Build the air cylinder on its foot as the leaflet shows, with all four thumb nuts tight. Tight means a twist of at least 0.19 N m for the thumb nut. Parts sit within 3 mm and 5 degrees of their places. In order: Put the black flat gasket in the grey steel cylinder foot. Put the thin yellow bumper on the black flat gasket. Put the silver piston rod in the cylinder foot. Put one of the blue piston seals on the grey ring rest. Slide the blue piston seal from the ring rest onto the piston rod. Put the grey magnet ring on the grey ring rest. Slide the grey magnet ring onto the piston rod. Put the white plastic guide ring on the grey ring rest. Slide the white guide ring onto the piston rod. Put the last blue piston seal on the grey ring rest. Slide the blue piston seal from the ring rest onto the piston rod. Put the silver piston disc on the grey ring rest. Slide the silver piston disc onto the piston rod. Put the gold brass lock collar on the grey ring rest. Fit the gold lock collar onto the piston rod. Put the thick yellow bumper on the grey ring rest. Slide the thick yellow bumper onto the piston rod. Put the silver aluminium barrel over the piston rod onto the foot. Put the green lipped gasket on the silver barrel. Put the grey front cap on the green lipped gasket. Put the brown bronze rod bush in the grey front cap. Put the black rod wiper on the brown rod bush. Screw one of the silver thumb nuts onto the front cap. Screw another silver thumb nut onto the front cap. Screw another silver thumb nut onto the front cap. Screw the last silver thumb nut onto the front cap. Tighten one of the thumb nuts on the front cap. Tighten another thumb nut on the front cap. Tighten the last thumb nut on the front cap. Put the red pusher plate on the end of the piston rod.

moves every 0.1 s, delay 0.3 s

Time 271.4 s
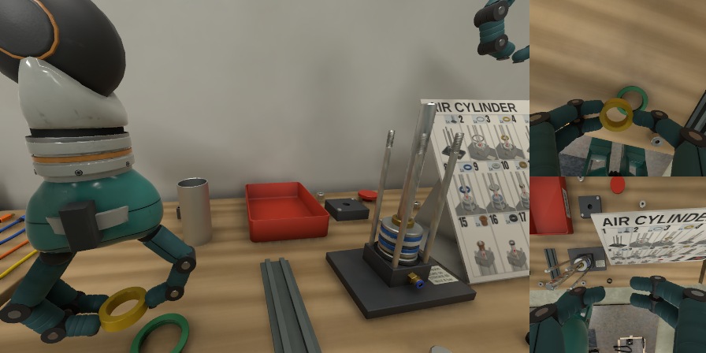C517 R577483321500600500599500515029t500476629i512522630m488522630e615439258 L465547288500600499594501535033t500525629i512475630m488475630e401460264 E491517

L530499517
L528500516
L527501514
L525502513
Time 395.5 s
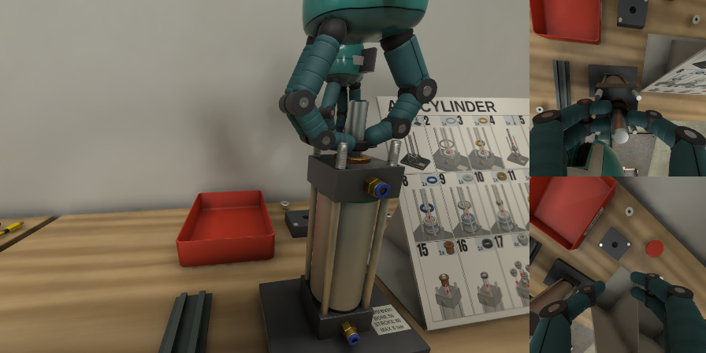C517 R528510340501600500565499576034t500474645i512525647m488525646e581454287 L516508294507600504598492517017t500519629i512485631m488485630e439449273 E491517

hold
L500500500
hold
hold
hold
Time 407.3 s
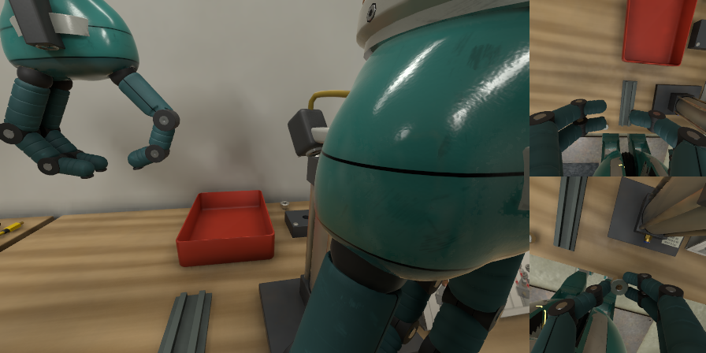C517 R510528265500600499589500546015t500483645i512515647m488516646e575433281 L458514297507600504598492517027t500522629i512479631m488479630e390456256 E491517

R502462509500506500500e514485485
R503461514500506500500e514487485
R504461519500506499500e514490487
R505461523500506499500e511493489
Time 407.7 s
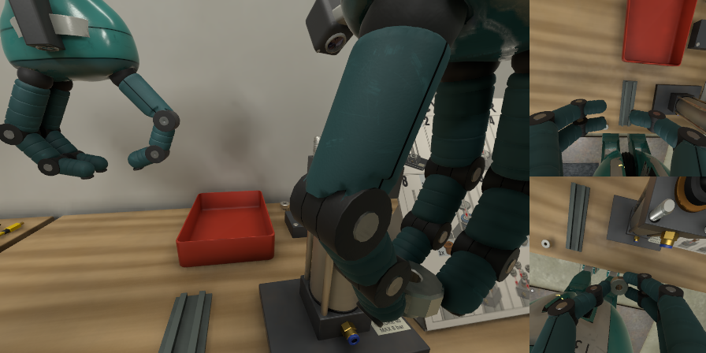C517 R511512267500600500592500539015t500483645i512515647m488516646e582425274 L458514297507600504598492517027t500522629i512479631m488479630e390456256 E491517

R505464530500506500500e509495491
R506471536500506500500e507499496
R509479540500506500500e505503500
R512488541500505499500e503504502
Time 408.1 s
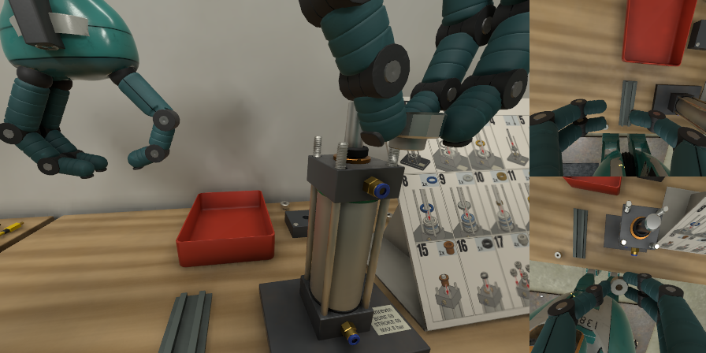C517 R513495276500600500595500531015t500483645i512515647m488516646e587422269 L458514297507600504598492516027t500522629i512479631m488479630e390456256 E491517

R512497539500504499500
R509505533501504500500
R505515521m500496498
R501521509
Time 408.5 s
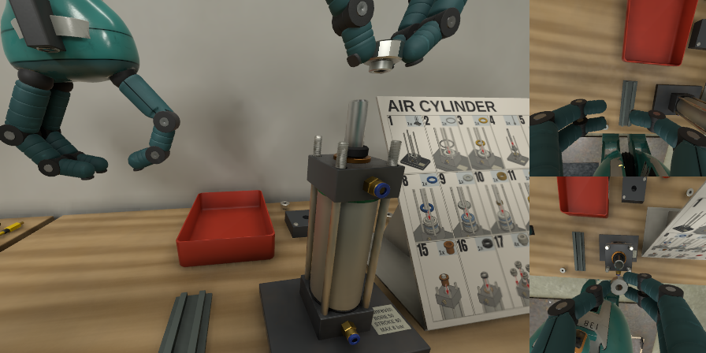C517 R517487293500600499597500523015t500483645i512515647m488516646e588424270 L458514297507600504598492517027t500522629i512479631m488479630e390456256 E491517

R500521502
R500517500500500500500
R501510500
hold
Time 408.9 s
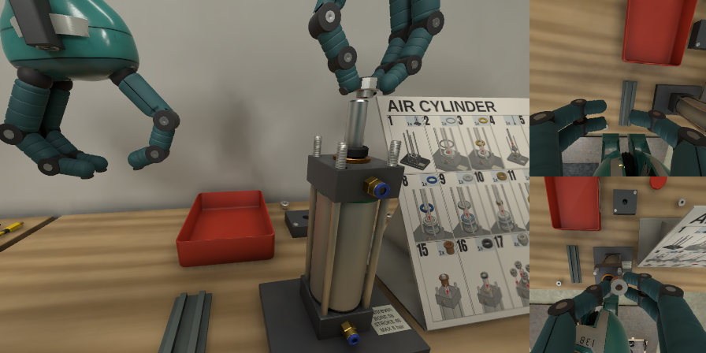C517 R519494301500600500598500520015t500483645i512515647m488516646e588428273 L458514297507600504598492517027t500522629i512479631m488479630e390456256 E491517

hold
hold
hold
hold
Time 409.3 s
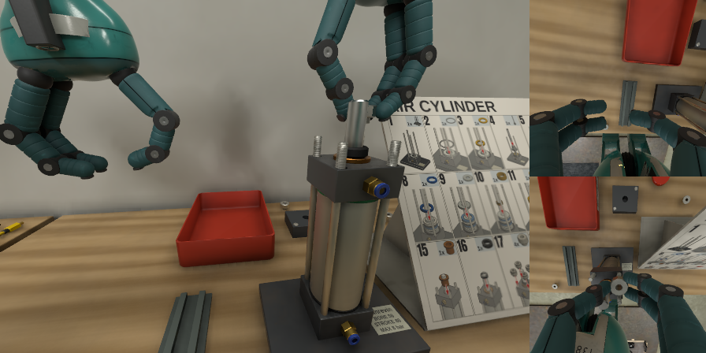C517 R520497301500600500598500520015t500483645i512515647m488516646e589429274 L458514297507600504598492517027t500522629i512479631m488479630e390456256 E491517

R499501501
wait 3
R501501499
R502503498
R502505498
R501506499
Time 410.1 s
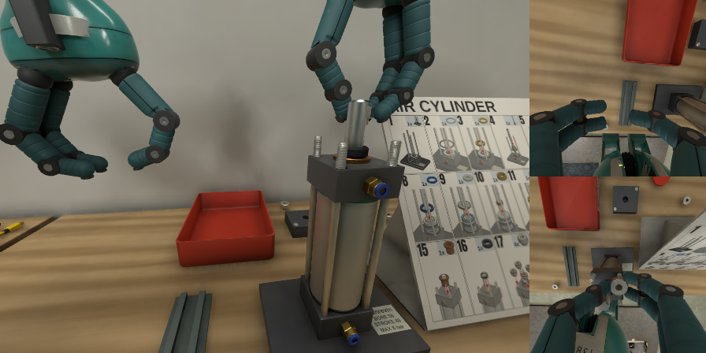C517 R519498301500600500598500520015t500483645i512515647m488516646e589429274 L458514297507600504598492517027t500522629i512479631m488479630e390456256 E491517

R501506500
R501506500
R501506500
R501505500
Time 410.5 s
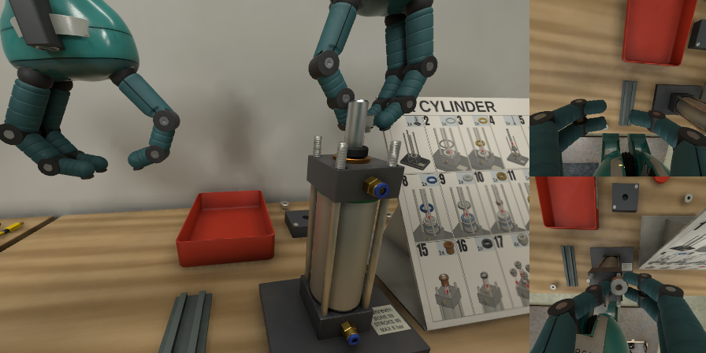C517 R520500300500600500598500520015t500483645i512515647m488516646e589430274 L458514297507600504598492517027t500522629i512479631m488479630e390456256 E491517

R501505500
R500506499t500507498m500496499
R500507499i500494498m500495498e498498500
R500506500m500496499e498498500
